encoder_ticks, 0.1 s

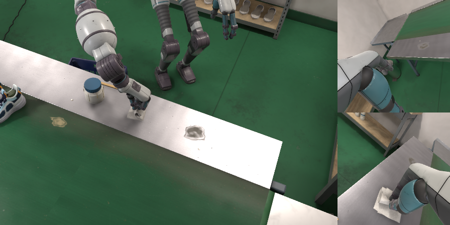R joints -37 119 57 68 132 -61 -62, 813 -548 839, -7 -9 -99, 57 82 -12, 0, tips 19 48 154, 25 65 155, 9 56 78. L joints 138 20 -81 111 68 -98 88, 673 -118 1053, 0 0 -100, -100 0 0, 119, tips 22 14 152, 30 -130 154, 6 -130 154. Torso joints 291. Camera 1678 -797 1997, -55 25 -80, 37 93 4
1632,3396,2701,2820,3546,1349,1337,0,19,48,154,25,65,155,9,56,78,3618,2273,1129,3309,2826,928,3045,119,22,14,152,30,-130,154,6,-130,154,291

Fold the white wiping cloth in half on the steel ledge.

1635,3397,2698,2823,3541,1351,1344,1,23,63,149,28,50,150,9,56,78,3618,2273,1129,3309,2826,928,3045,119,22,14,152,30,-130,154,6,-130,154,291
